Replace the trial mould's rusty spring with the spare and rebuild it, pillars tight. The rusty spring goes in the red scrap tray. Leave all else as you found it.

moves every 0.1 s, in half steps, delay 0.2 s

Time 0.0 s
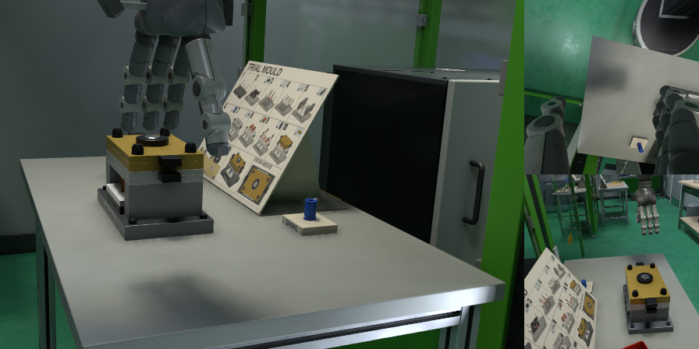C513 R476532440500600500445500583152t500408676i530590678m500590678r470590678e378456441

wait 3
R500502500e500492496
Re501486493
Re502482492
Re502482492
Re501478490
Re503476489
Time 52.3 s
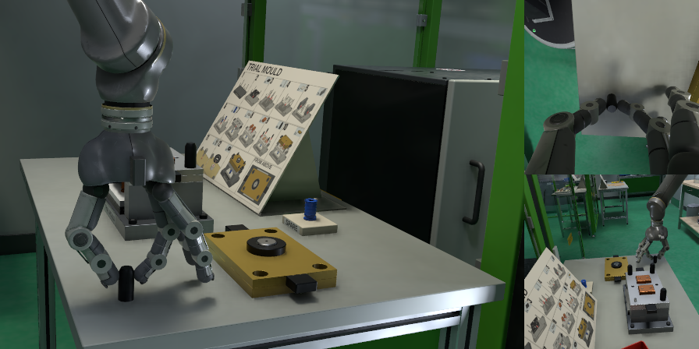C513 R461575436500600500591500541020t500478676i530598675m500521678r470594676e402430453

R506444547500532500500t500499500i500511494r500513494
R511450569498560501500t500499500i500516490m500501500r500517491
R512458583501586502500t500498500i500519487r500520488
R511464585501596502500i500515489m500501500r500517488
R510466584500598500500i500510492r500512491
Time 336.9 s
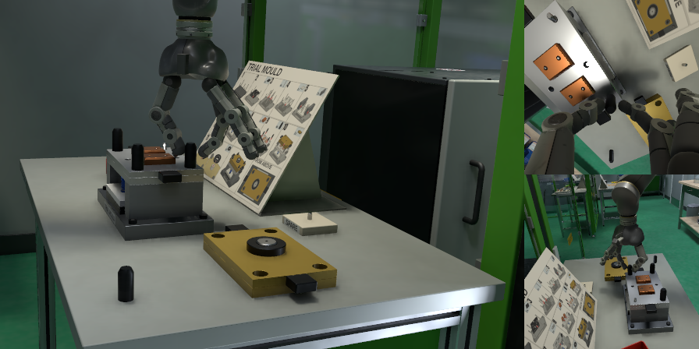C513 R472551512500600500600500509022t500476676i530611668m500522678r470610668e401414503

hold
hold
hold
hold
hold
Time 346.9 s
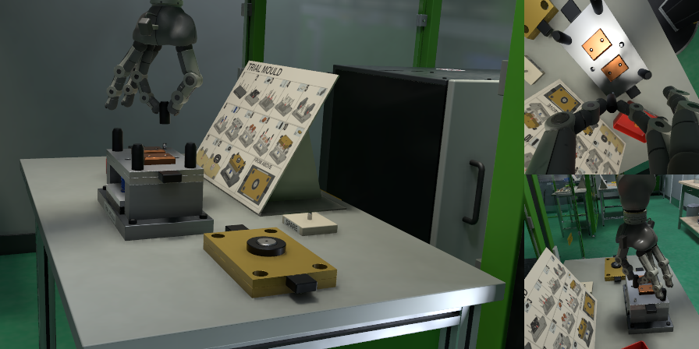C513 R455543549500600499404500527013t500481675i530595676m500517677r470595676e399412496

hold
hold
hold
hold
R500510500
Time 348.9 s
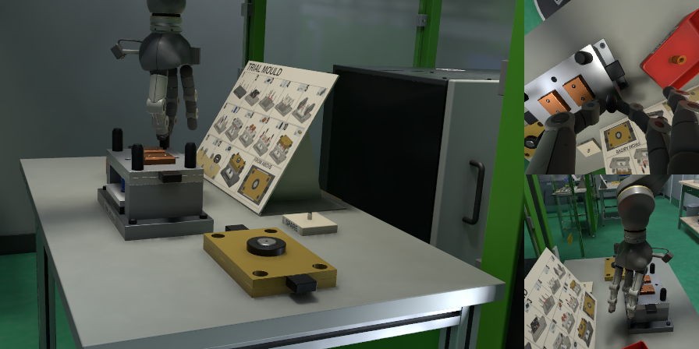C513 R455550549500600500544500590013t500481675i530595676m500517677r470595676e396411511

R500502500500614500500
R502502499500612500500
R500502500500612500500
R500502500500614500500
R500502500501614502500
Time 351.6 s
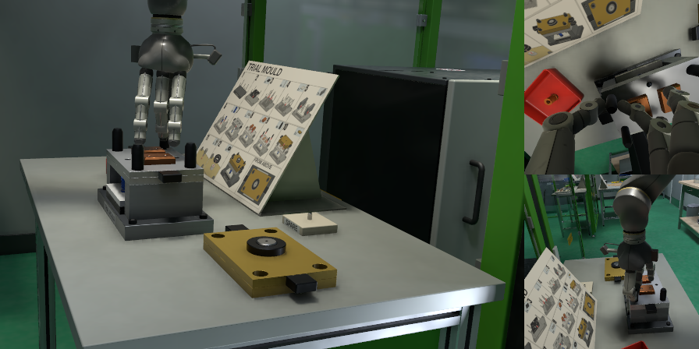C513 R455550549500600499522499402019t500478675i530595676m500520677r470595676e387411532

R500500500502390499500
R500500500502388499500
R500498500500388500500i500502499r500502499
R500498500498390501500
R500500500501390502500
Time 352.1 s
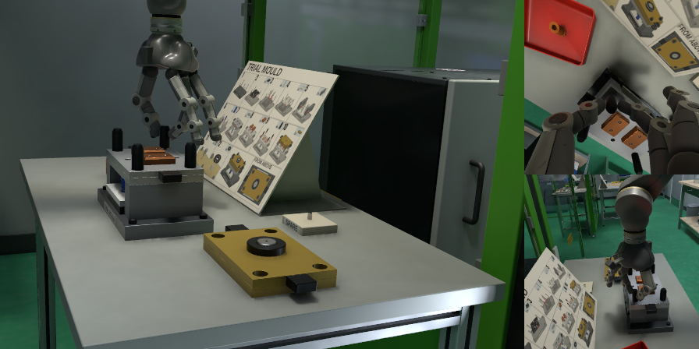C513 R455550549501600500596499473020t500477676i530595676m500520677r470595676e391410522

R500500500501390502500
R501500497500390500500
R500500500500390500500
R500500500500390500500
R502500499500390500500
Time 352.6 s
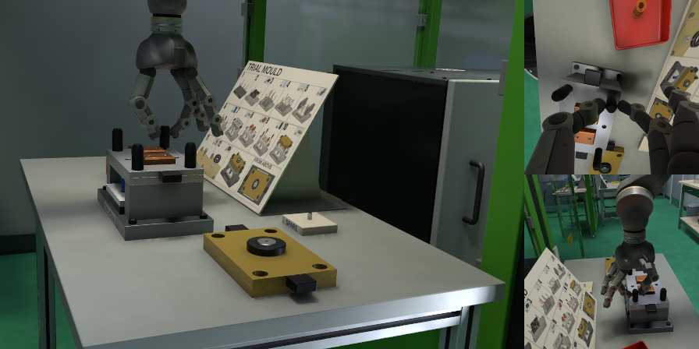C513 R455550549500600500570500571020t500477676i530596675m500520677r470597675e395411514

R500500500500390500500
R500500500500390500500
R500500500500390500500
R500500500500392500500
R500500500500394500500i500504498r500504498
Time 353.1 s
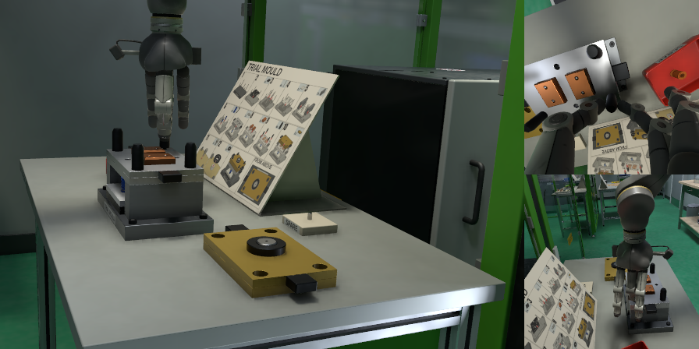C513 R455550549500600500461500592020t500477675i530596675m500520677r470597675e399412505

R500500500500394500500
R500500500500396500500t500499500i500508496r500507496
R500500500500396500500e517514465
R500500500500394500500i500504498r500504498
R502500499500420500500
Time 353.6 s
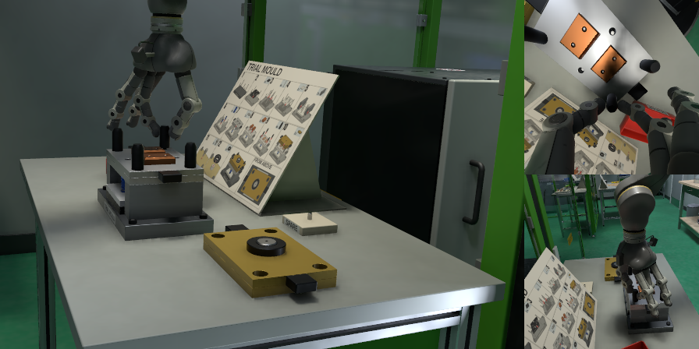C513 R455550549500600500403500525020t500477676i530603672m500520677r470603672e403415496

R500500500500462500500i500507496m500501500r500507496
Ri500506496
Ri500505497
Ri500504497r500504497
Rt500504501i500515489m500497501r500515489
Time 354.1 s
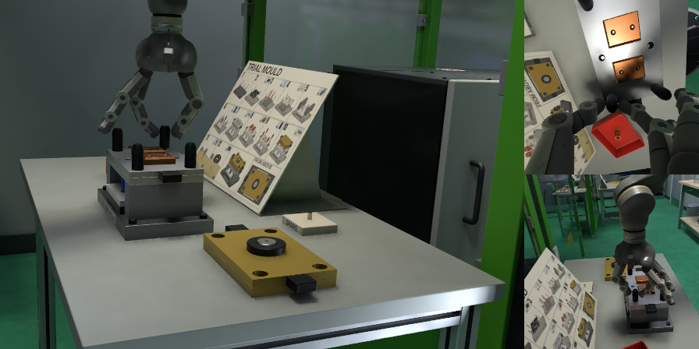C513 R455550549500600500401500487021t500477676i530610668m500521677r470610668e404417493

R500500500500502500500
Rt500505500m500496500
R500500500500502500500t500501500m500499500
R500500500500510500500t500507497i500499500m500488496r500499500
R500500500500524500500t500514494i500496504m500478491r500496503
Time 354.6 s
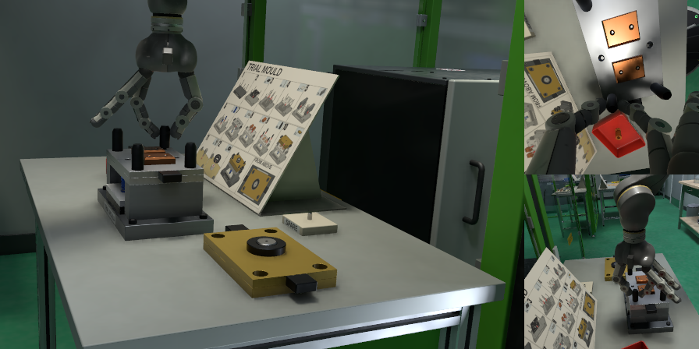C513 R455550549500600500401500488017t500479676i530624658m500520678r470623658e404417493

R500500500500550500500t500519491i500492506m500471486r500493506
R500500500500580500500i500492506r500493505
R500500500500598500500t500519492i500492506m500471487r500494504
R500498500500604500500i500492505r500495503
R500498500500606500500i500492505r500492505
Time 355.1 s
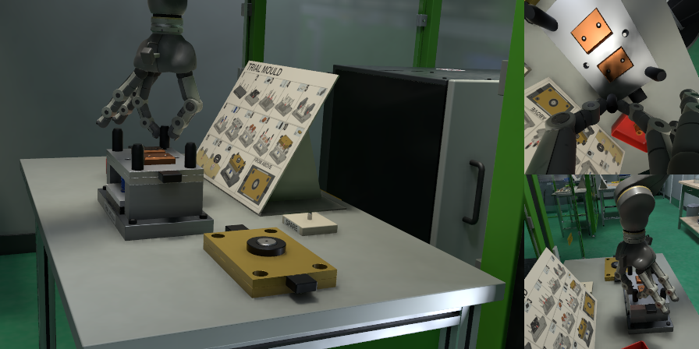C513 R455550549500600500416500554014t500481675i530612667m500518678r470611668e402415498

R501498502500606500500i500492505r500492505
R501498502500606500500i500492505r500492505
R501500502499608498500
R501500502499610498500
R501498502500610500500
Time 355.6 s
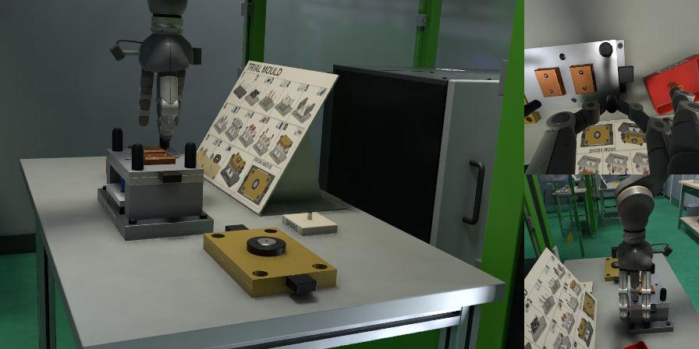C513 R455550549500600500504500600014t500481675i530601674m500518678r470601674e398412507

R501500502500610500500
R501500502500610500500
R501500502500610500500
R503500501500610500500
R502500499500610500500e489500525
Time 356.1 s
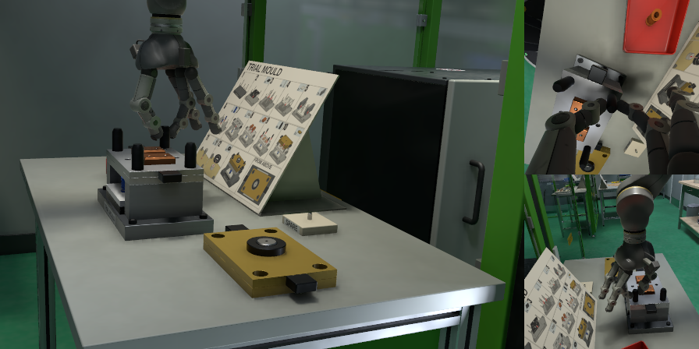C513 R455550549500600500590500544014t500481676i530600675m500517678r470601674e394411516

R500500500500610500500
R502500499500610500500
R503500501500610500500
R500500500500610500500
R502500499500610500500
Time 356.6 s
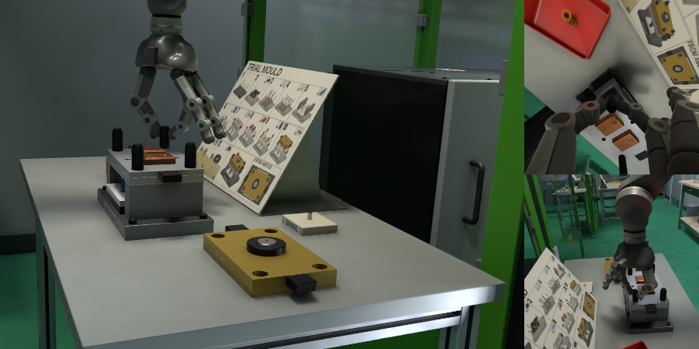C513 R455550549500600500587500452014t500481676i530600675m500517678r470601674e391411524

R502500499498610501500
R500500500498610501500
R500500500500610500500
R500500500500610500500
R500500500500596500500e490506526
